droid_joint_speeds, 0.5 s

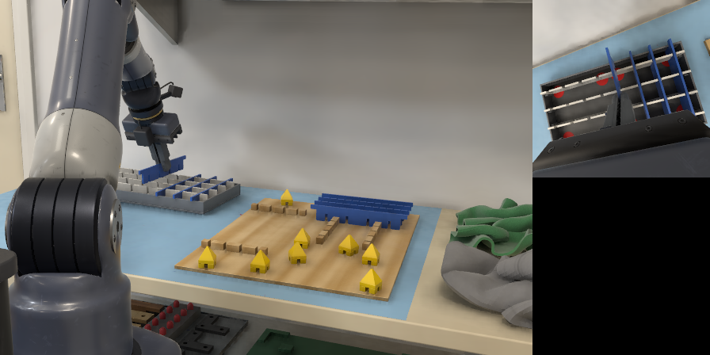R joints -22 46 63 -14 50 33, 662 196 873, 42 -4 -91, -7 -100 1, 3. Torso joints 382. Base. Camera -534 -448 1171, 92 31 -23, 33 -94 2

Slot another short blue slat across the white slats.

[0.00, 0.02, 0.01, -0.01, -0.02, 0.01, 1.00, 0.000, 0.000, 0.000, 0.000]
